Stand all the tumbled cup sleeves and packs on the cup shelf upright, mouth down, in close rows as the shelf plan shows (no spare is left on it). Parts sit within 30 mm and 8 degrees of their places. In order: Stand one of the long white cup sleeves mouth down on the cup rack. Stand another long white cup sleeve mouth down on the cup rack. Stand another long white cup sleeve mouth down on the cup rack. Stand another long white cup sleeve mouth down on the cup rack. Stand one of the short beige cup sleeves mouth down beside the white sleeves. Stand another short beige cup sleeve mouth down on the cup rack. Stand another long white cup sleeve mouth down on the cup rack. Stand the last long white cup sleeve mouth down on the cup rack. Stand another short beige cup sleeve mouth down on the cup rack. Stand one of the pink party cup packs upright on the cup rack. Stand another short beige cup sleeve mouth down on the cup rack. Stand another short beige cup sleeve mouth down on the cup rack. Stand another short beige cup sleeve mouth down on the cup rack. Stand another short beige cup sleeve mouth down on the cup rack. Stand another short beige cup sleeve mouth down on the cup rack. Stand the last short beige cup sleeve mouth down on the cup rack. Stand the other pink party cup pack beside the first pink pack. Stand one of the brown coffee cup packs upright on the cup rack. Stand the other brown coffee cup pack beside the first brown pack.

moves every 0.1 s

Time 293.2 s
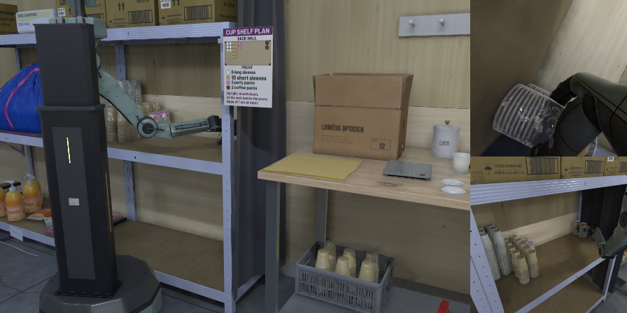C513 R519603826596525513486505599083t517507649i527609650m506609650r484606645e391581762

Rt493479498i500508500m500517500r501517499
Rt495478496i500507500m500509499r500508499
Rt499498499m500498500r500497500
Rt501509501i500502500m500493500r500493501
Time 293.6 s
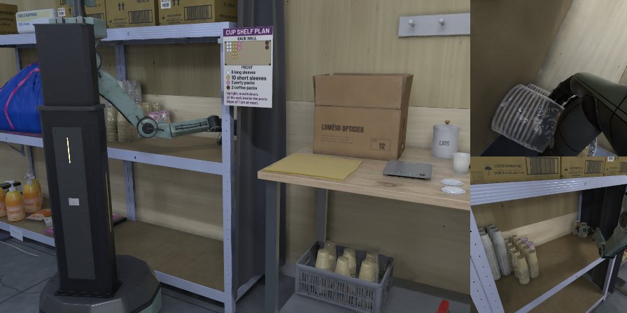C513 R519603826596525513486506599111t511488647i527618650m506619649r484616644e391581762

Rt502513502i500499500
Ri500499500m500496500
Rt501504500
Rt500502500r500499500
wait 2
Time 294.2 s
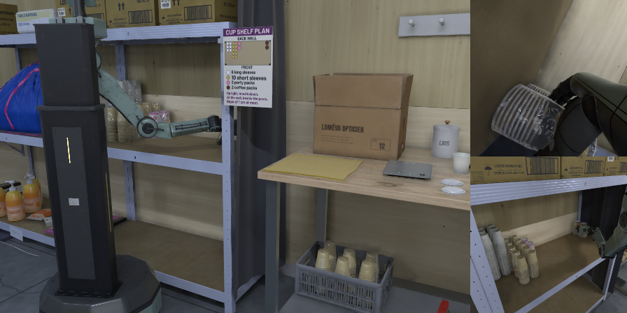C513 R519603826596525513486506599097t513499648i527616650m506614650r484612645e391581762

R488498498t506498501i500499500m499501500r500504500
R475496496t506494501i500502500m499505500r500508500
R464495495501499500500t505491500i500506500m500508500r500510500
R455493492501498501500t502490499m500510500r500509500
